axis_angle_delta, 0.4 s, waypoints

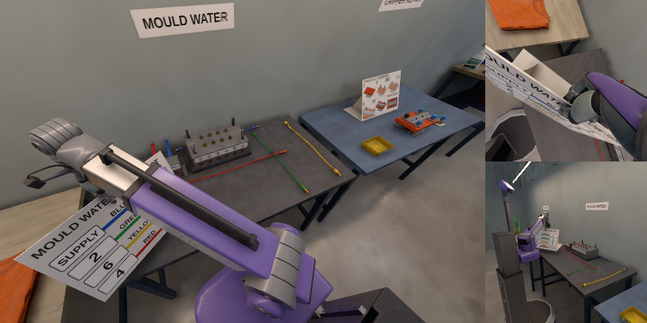R 480 279 325, -47 -17 -86, 80 33 -50, 0, tips 13 42 123, 21 54 120, 4 55 122, -9 31 79, -19 32 71. Base. Camera 19 125 808, 53 -40 -75, -60 -80 0

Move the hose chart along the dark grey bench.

position: 2.9 7.0 -0.9; rotation: 0.02 0.01 1.00 12.6; gripper: 0.0; thumb: 0.2 2.3 -1.1; index: -0.1 -1.2 -0.5; middle: 0.0 -1.1 -0.6; ring: -0.1 0.0 0.1; little: 0.1 0.0 0.0
